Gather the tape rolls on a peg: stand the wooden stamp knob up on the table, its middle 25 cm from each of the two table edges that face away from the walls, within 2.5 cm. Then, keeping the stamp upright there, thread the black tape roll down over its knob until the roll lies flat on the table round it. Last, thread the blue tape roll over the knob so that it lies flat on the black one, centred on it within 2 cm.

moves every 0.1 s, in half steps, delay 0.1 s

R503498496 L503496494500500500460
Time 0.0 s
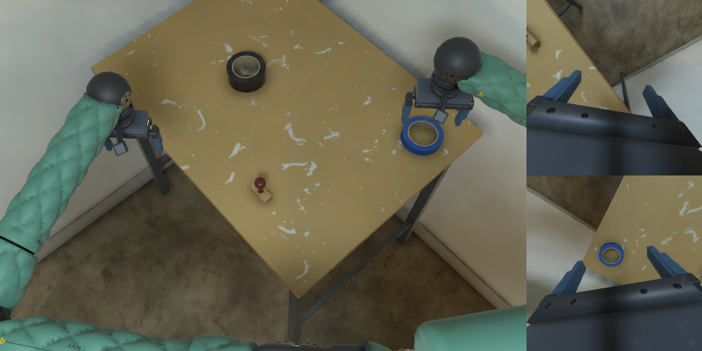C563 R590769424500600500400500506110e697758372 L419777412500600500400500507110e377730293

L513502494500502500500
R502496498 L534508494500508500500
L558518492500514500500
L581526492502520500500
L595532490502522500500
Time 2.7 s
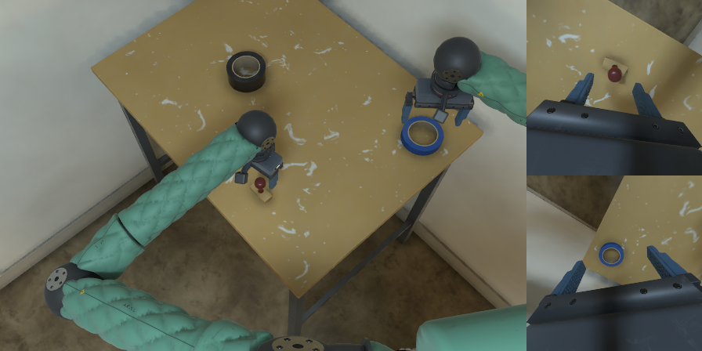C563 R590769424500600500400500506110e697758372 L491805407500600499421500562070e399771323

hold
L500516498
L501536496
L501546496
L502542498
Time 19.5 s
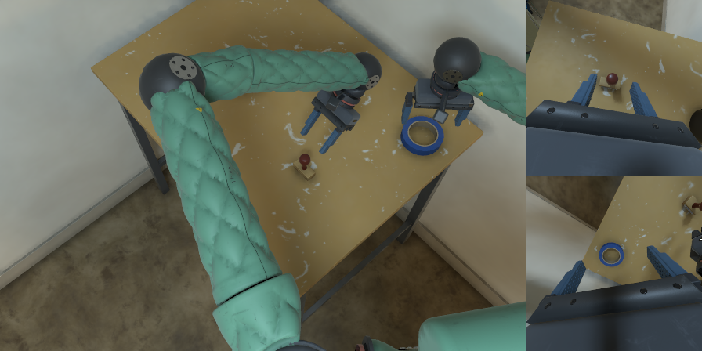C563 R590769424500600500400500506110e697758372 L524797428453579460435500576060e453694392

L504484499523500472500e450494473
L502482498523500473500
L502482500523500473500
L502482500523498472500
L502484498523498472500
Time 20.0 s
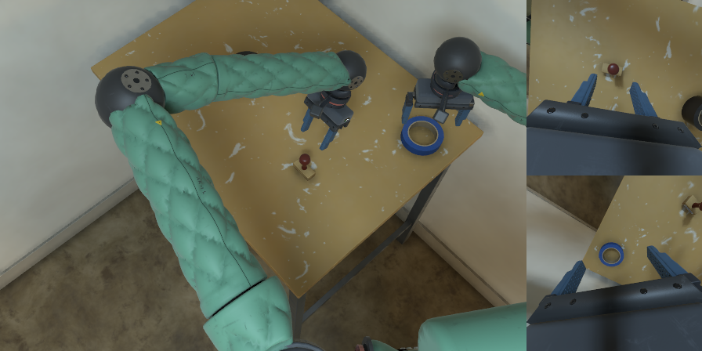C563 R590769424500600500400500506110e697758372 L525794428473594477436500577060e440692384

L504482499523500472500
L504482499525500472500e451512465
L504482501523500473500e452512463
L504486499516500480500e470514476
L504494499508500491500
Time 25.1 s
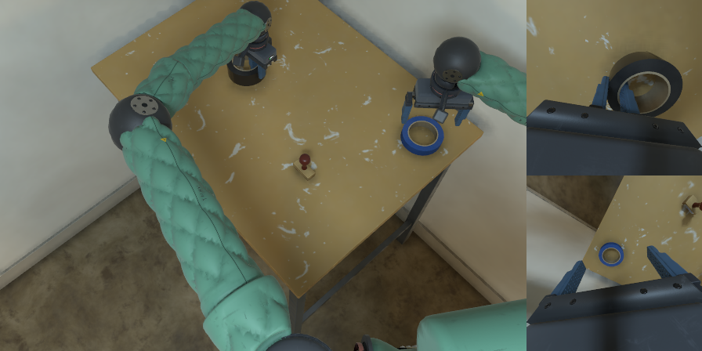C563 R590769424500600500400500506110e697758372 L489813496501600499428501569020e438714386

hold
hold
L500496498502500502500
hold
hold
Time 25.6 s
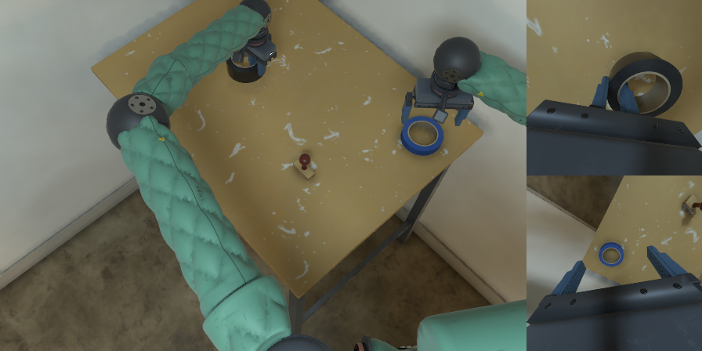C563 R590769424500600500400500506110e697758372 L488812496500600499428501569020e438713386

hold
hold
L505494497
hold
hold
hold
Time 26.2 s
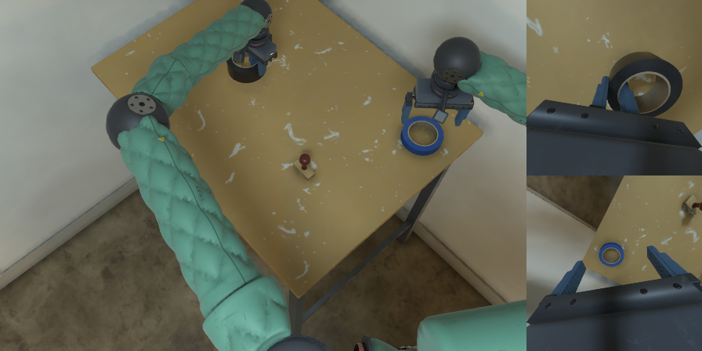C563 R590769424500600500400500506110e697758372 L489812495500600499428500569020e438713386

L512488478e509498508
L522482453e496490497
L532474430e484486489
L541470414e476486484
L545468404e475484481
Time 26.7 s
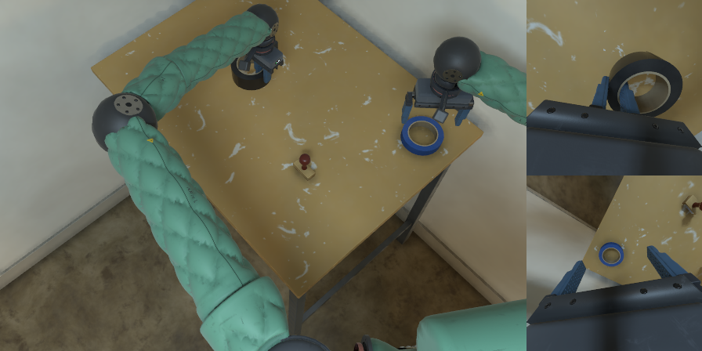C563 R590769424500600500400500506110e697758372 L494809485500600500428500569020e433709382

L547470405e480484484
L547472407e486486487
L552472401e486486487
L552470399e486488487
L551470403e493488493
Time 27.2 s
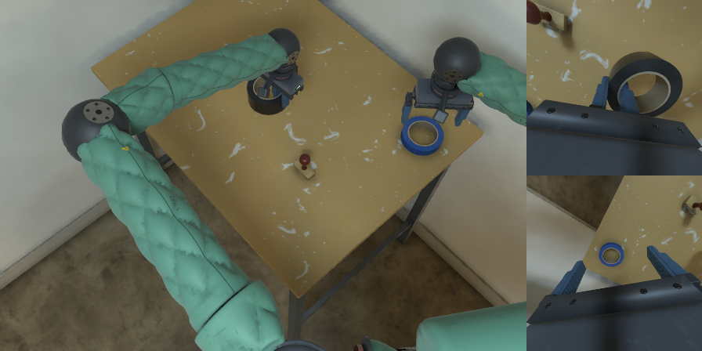C563 R590769424500600500400500506110e697758372 L506802460500600500428500569020e424702374

L552476399e495492495
L552476399e498492498
L552478399e502492500
L552488401e507498505
L552496408e510502510
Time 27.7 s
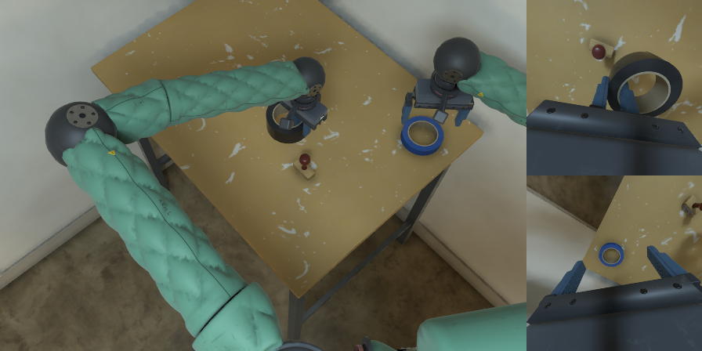C563 R590769424500600500400500506110e697758372 L519797434500600500428500569020e419697370

L547508415e514508515
L536528433e515518517
L524546453e517526519
L512558476e521534522
L506556491e521534522
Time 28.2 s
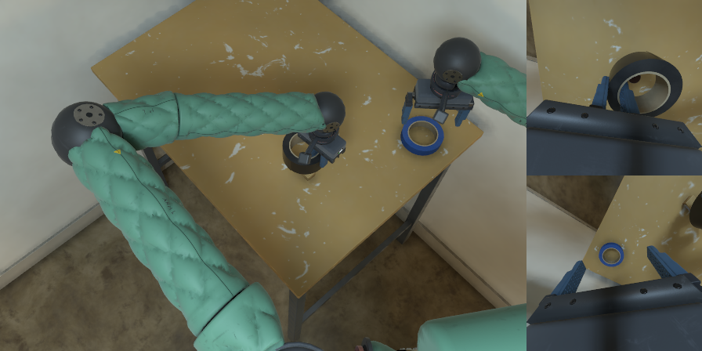C563 R590769424500600500400500506110e697758372 L529804416500600500428500569020e421699372

L502548498e519530520
L502540498e514526515
L502522498e514518513
hold
hold
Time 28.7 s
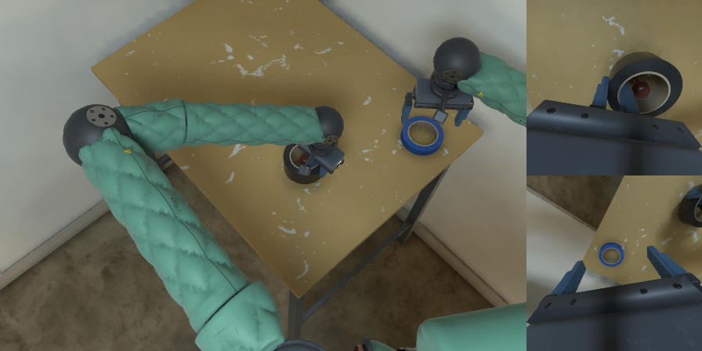C563 R590769424500600500400500506110e697758372 L529815416500600499428500569020e423705374

L501496496
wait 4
L500496498
hold
hold
L502496498
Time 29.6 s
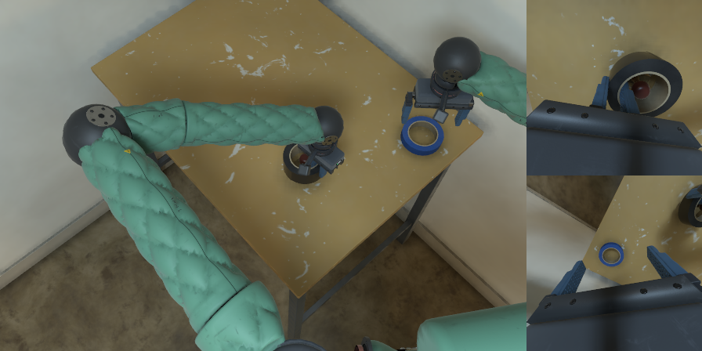C563 R590769424500600500400500506110e697758372 L529815416500600499428500569020e423705374

L503498496
L501502494
L499506494
L501510496
L501514496
L501520496
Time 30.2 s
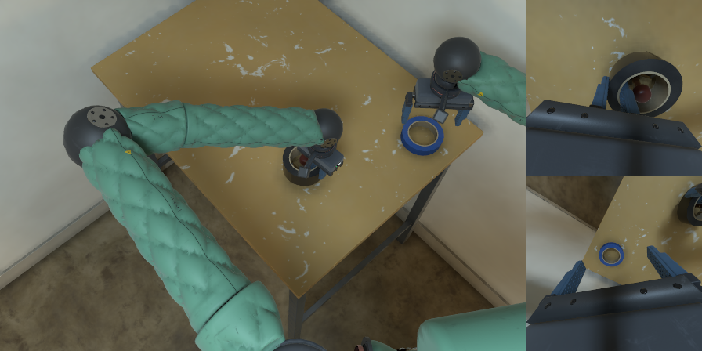C563 R590769424500600500400500506110e697758372 L528818416500600499428500569020e423706374

L502520498
L502516498
L502510498
hold
hold
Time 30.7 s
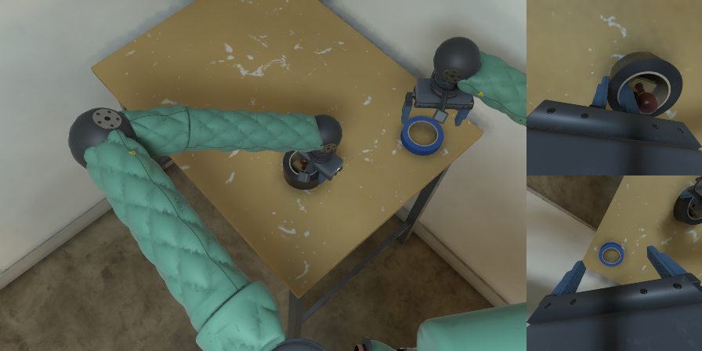C563 R590769424500600500400500506110e697758372 L529823416500600500428500569020e424709375

hold
L500500498500500500514
L500500498500500500508
hold
hold
hold
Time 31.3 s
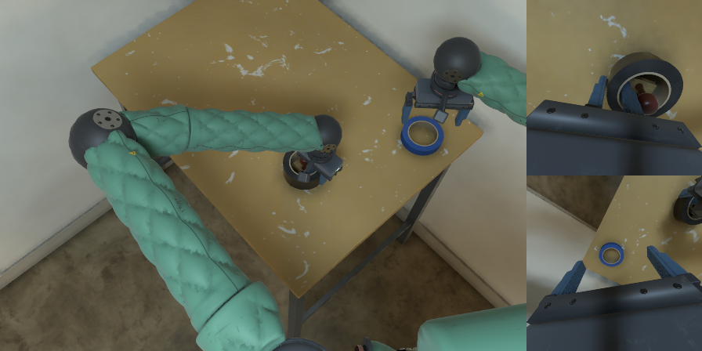C563 R590769424500600500400500506110e697758372 L529823416500600499428500569028e424710375

hold
R501508496500504500460e500498500 L501482496
R498528498500510500500e506488499 L501458496
R494552499500516500500e516476499 L500436498
R494576501500524500500e522464502 L500420498
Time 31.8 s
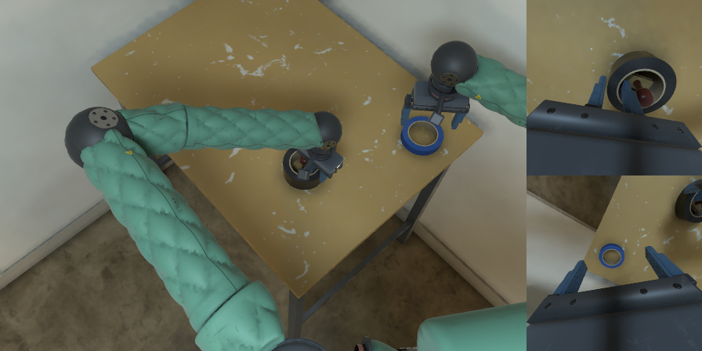C563 R590773424500600500401500511093e698757372 L528818416500600500428500569028e423708374

R495590507502530500500e514480500 L495420483e486466485
R497592518502532502500e497514495 L482430454e473470471
R502506498500500500500 L507524507500500500540
L517548529500500500540
L515530521500500502540
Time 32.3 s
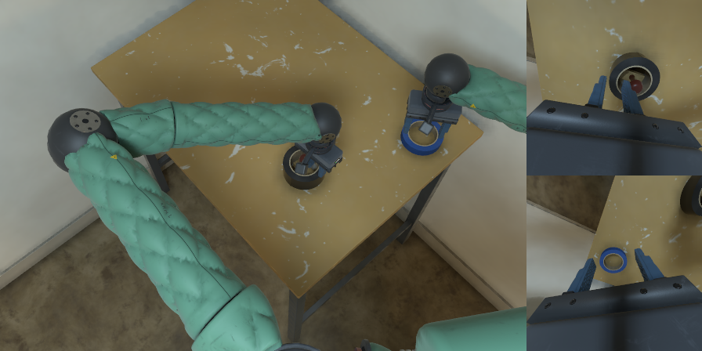C563 R589781423501600500402501519070e701753372 L528810415500600500428500570028e419701371

R502498500 L502496502502500500539
R501494494500500500500
R503498496
hold
hold
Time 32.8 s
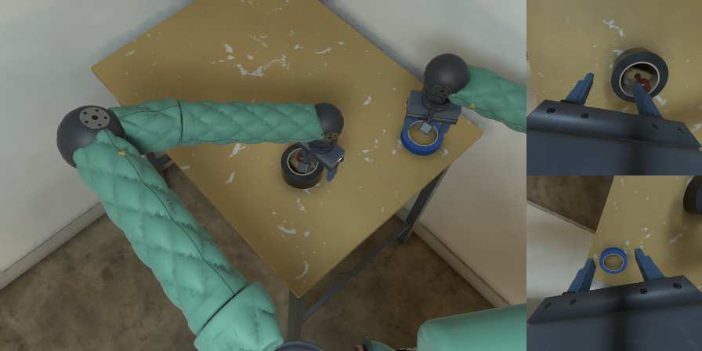C563 R589782424501600499402501519070e700753372 L528811416500600500428500570070e421703373

L499474496500500500484
L496452489
L486446463
L475456435e465484466
L464476417e457494456
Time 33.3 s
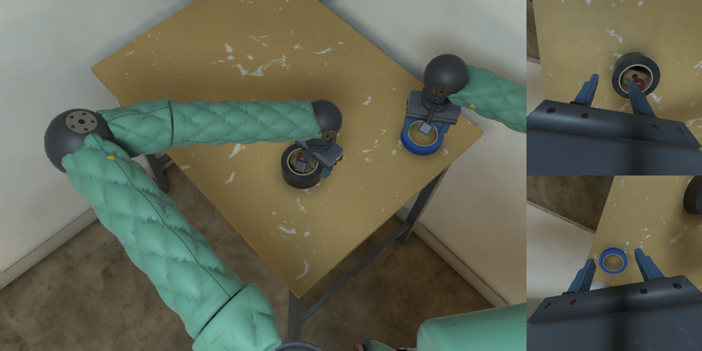C563 R589782424501600499402501519070e700753372 L526802410500600500428500570054e417701369

L461496408e455506454
R500498498 L458502399e450514447
L458500401e451514443
L458502403e453516441
L464502413e459516446
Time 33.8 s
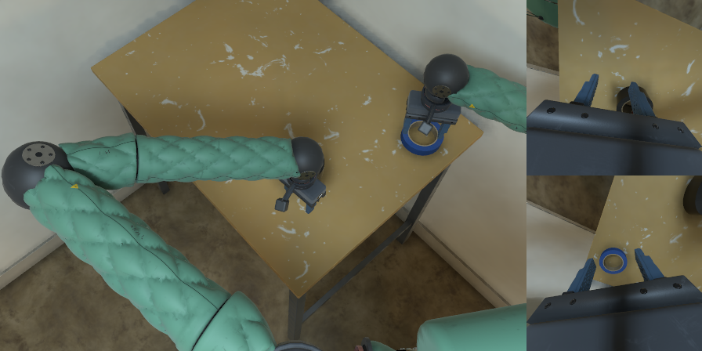C563 R589782424501600499402501519070e700753372 L513801383500600501428500570054e400702349

L471500430
L480500450
R504498499 L492498474
hold
hold
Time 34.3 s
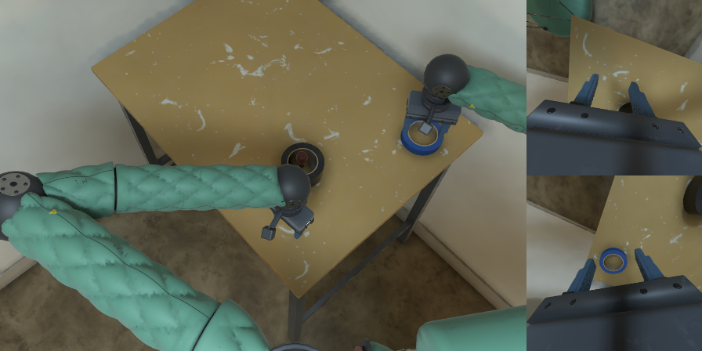C563 R589781424501600499402501519070e701753372 L509802372500600500428500570054e394704341

hold
R500498498
R499504506502504500500
R500520526502510502500e481522505
R501542555502520502500e471538505
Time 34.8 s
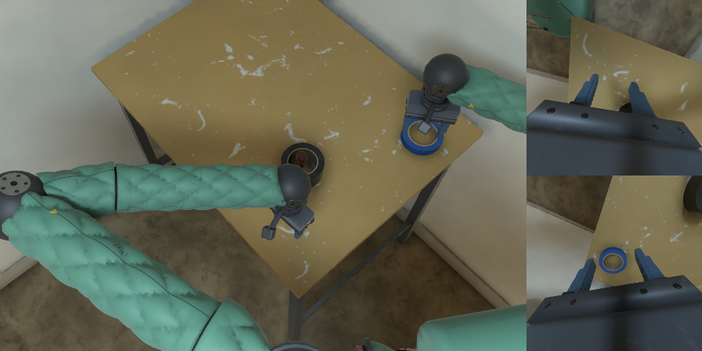C563 R589782425500600500402500520070e700753372 L509802372500600500428500570054e394704341

R500568581502530502500e459552505
R504586594502538502500e451558504
R510602593500540502500e449564499 L500498498
R516602582502538500500e450560497
R517594564502532498500e454554496
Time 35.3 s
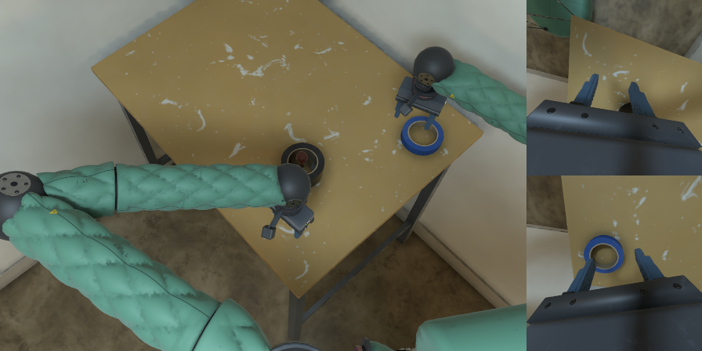C563 R590804448499600499413499549070e691766372 L508802373500600500428500570054e394705341

R517572543502524498500e462540497
R510540522502514498500e474524500
R507512507
hold
hold
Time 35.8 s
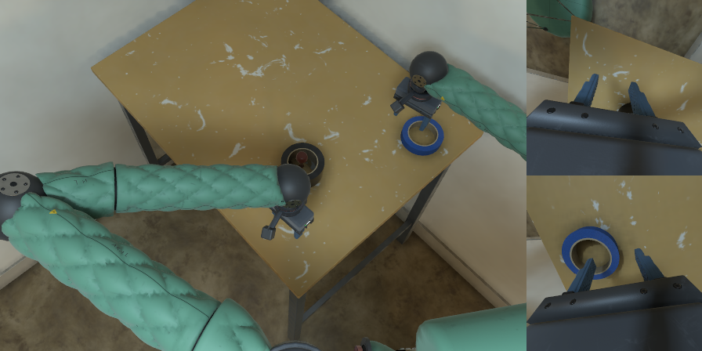C563 R592818456500600500421500561070e685775370 L508802372500600500428500570054e394704341

hold
hold
hold
R503494496
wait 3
R505522497
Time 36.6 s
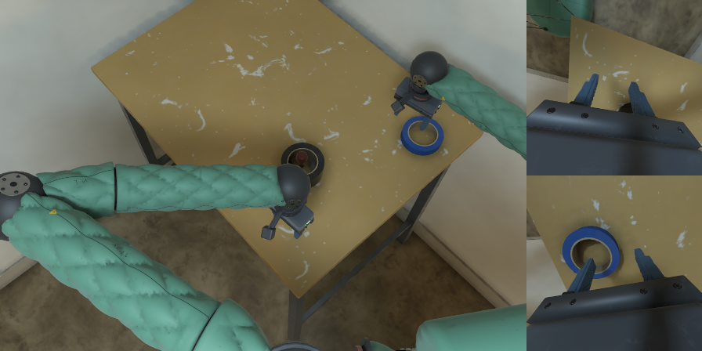C563 R592817456500600500421500561070e686774370 L508802373500600500428500570054e394704341

R507544497
R505550497
R502538498
R501524496
hold
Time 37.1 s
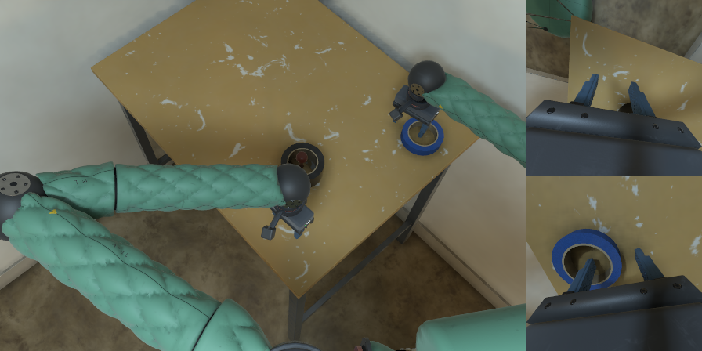C563 R593827456500600500421500561070e685778369 L508802373500600500428500570054e394704341

hold
R502496498500500500460
R502496498500500500460
R502496498500500500460
R502498498500500500460
R500498498500500500462
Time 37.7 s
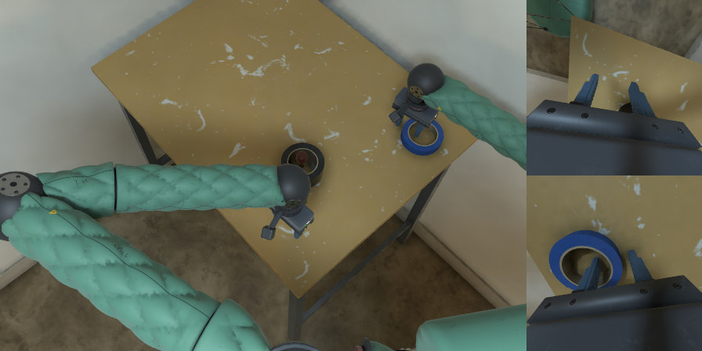C563 R593828456500600500421500561038e685778368 L508802373500600500428500570054e394704341

hold
hold
hold
R503492496
R503472496
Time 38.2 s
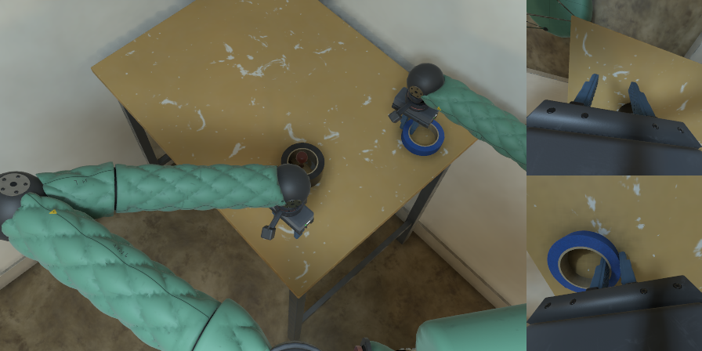C563 R593828456500600500421500561019e685778368 L508802373500600500428500570054e394705341

R502450498
R500442498e492486513
R500448498
R500466498
hold
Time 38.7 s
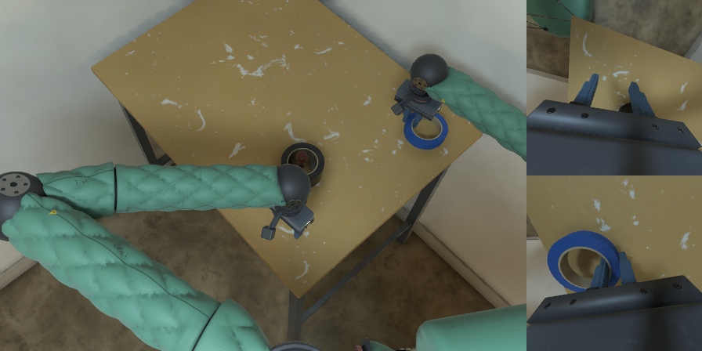C563 R593818456500600500421500561019e686775370 L508802372500600500428500570054e394705341

hold
hold
R481492493
R458486485
R431478478
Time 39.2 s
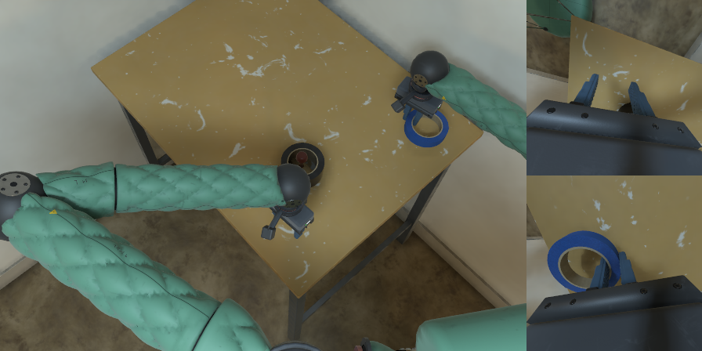C563 R590816455500600500421500561019e684774372 L509802373500600500428500570054e394705341

R413472475
R401470473e424504528
R401470473e420506527
R403472471e420502527
R402470471e427478534
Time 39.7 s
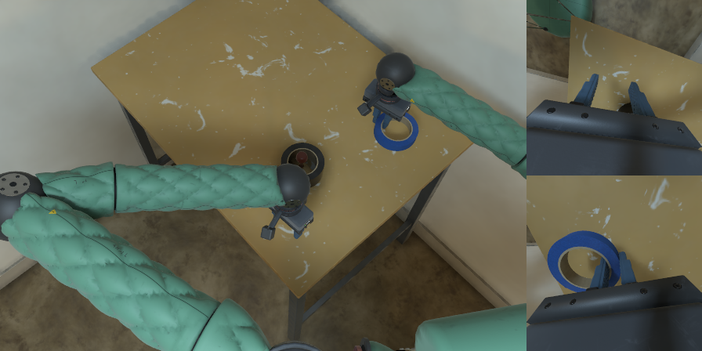C563 R568811450500600500421500561019e671775377 L508802373500600500428500570054e394705341

R402472471e431462537
R400472469
R398476466
R395478464
R400482469
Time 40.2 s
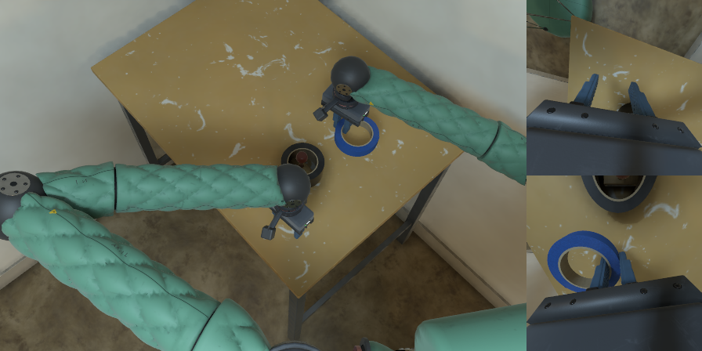C563 R541804442500600500421500561019e652769384 L508802373500600500428500570054e394705341

R403486471e407500508
R408496470e408506502
R414508471e413506499
R437526479
R462542487
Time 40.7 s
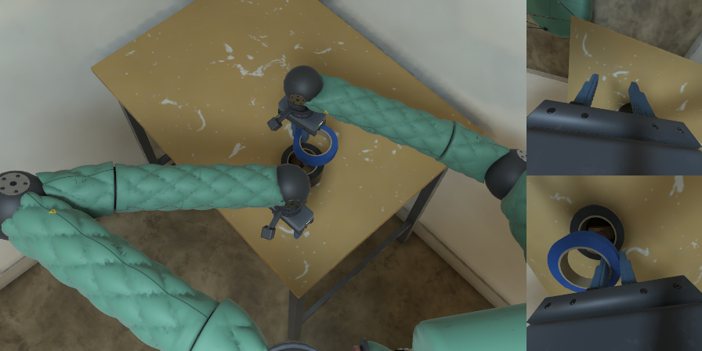C563 R515803435500600500421500561019e630769386 L508802373500600500428500570054e395705341

R483548493
R499542496 L504496499
R505532497
R505520497
R503508496
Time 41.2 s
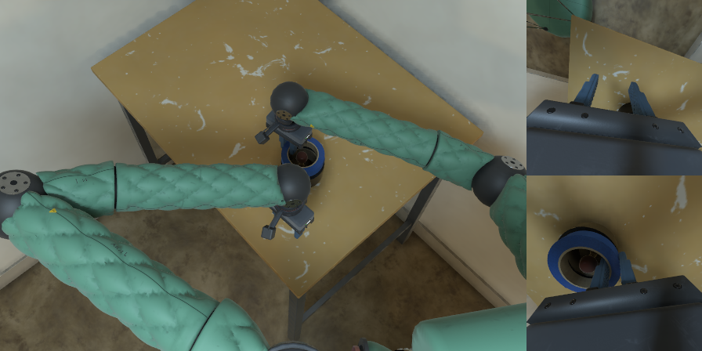C563 R510815433500600500421500561019e626773384 L509802373500600500428500570054e395704342

L501498496
hold
hold
R502500498500500500514
R502500498500500500508
hold
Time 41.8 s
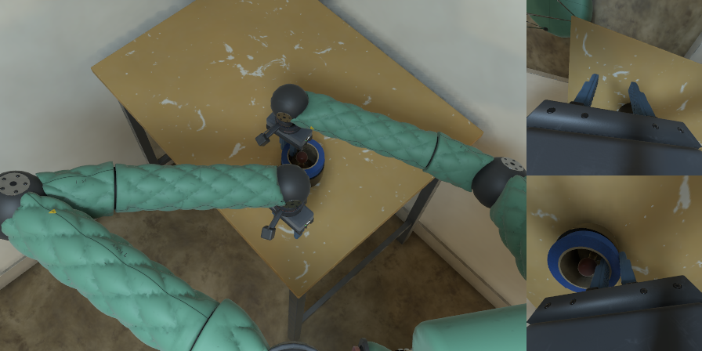C563 R510816433500600500421500561019e626773384 L508802372500600500428500570054e395705341

hold
R500492498
R500472498e486494502
R502450498e489486506
R513430498e496474511 Le503496505
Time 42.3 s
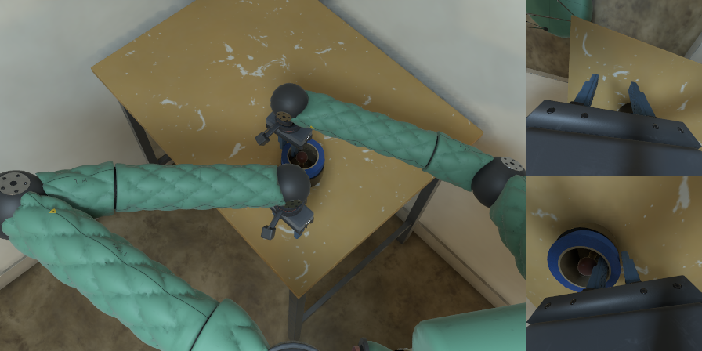C563 R510815433500600500421500561027e626773384 L508802373500600500428500570054e395705341

R525418496e516450523
R550422494e544438526
R574434493500500500540e569440522
R587442491500500500540e582436518
R587450491500500500538e583436514
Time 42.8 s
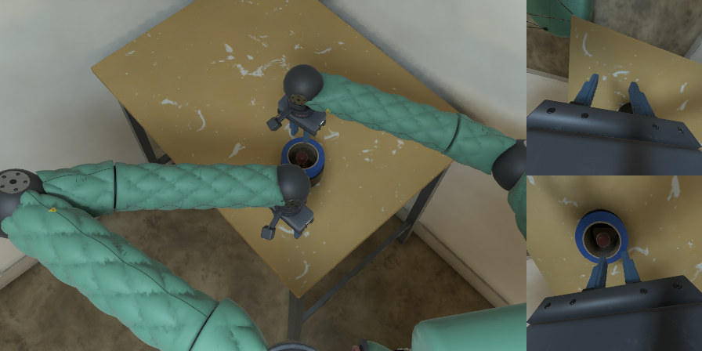C563 R519797432500600500421500561032e637761389 L508802373500600500428500570054e395704342

R570464492e560460506
R546476494
R523486496
R509494497
hold
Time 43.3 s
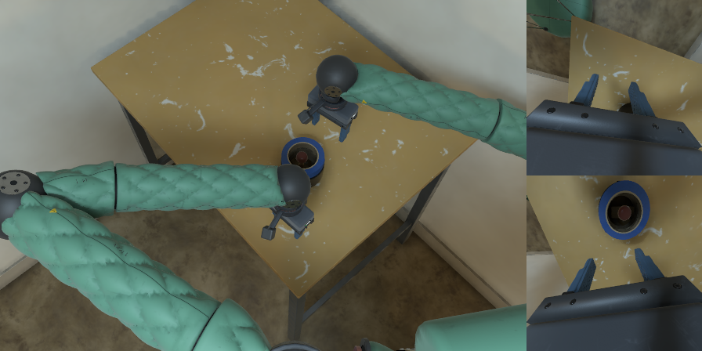C563 R534788431500600501421500561070e653751391 L508802372500600500428500570054e395704341

hold
hold
hold
hold
hold
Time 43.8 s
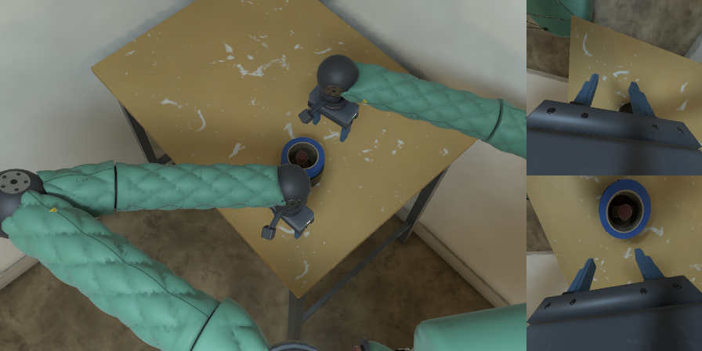C563 R535789431500600500421500561070e654751391 L509802373500600500428500570054e395704342

hold
hold
hold
R501496496
hold
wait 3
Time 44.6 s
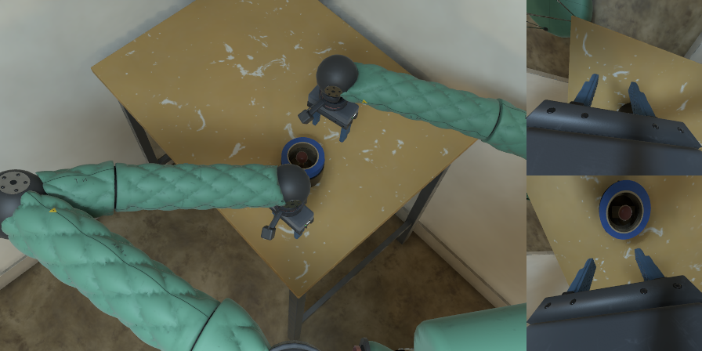C563 R534789431500600500421500561070e653751391 L508802372500600500428500570054e395704341

hold
hold
hold
hold
hold
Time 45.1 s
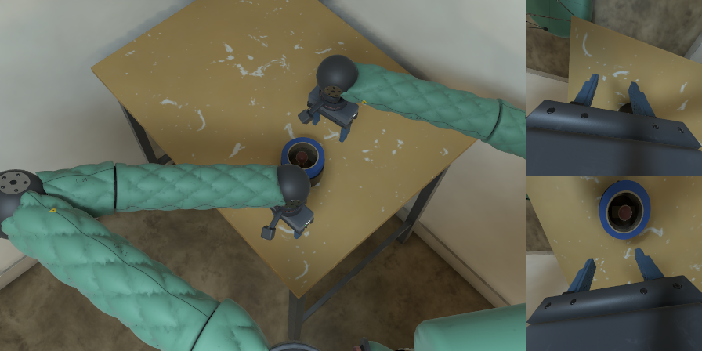C563 R534789431500600500421500561070e653751391 L508802373500600500428500570054e395704341

done
